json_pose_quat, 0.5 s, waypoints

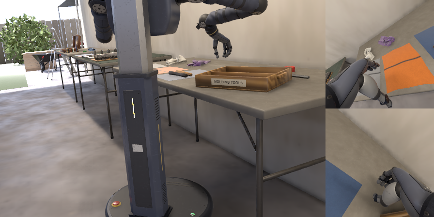R 519 -241 909, 0 0 -100, 71 -70 -1, 30, tips 15 24 125, 21 69 125, 4 70 126, -12 70 122, -28 72 109. L 671 350 1022, 0 0 -100, -86 50 0, 96, tips 15 12 123, 21 -106 124, 4 -106 125, -13 -107 122, -28 -104 102. Base. Camera -1280 -552 1086, 90 35 -25, 34 -94 -8
{"right": {"position": [0.519, -0.241, 0.909], "rotation": [0.003, -0.923, -0.386, 0.001], "gripper": 0.030, "thumb": [0.015, 0.024, 0.125], "index": [0.021, 0.069, 0.125], "middle": [0.004, 0.070, 0.126], "ring": [-0.012, 0.070, 0.122], "little": [-0.028, 0.072, 0.109]}, "left": {"position": [0.671, 0.350, 1.022], "rotation": [0.001, 0.498, -0.867, 0.000], "gripper": 0.096, "thumb": [0.015, 0.012, 0.123], "index": [0.021, -0.106, 0.124], "middle": [0.004, -0.106, 0.125], "ring": [-0.013, -0.107, 0.122], "little": [-0.028, -0.104, 0.102]}, "base": [0.000, 0.000, 0.000]}

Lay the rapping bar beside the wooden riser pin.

{"right": {"position": [0.497, -0.429, 0.916], "rotation": [0.000, -0.919, -0.394, 0.002], "thumb": [0.015, 0.023, 0.125], "index": [0.021, 0.070, 0.125], "ring": [-0.012, 0.071, 0.122]}, "base": [0.000, 0.000, 0.001]}
